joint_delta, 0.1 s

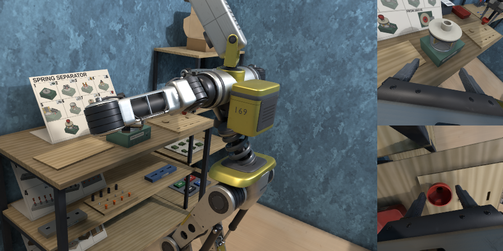R joints 80 42 -88 42 -91 82 -95, 564 -430 45, 0 0 -100, -100 -7 0, 73. L joints 49 84 -73 139 44 -26 31, 386 177 123, 60 -56 -57, -68 -73 0, 98. Torso joints 384. Base. Camera -536 1004 573, 56 -76 -33, -79 -61 8

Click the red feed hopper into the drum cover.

R500500500500500500500460 B500500500
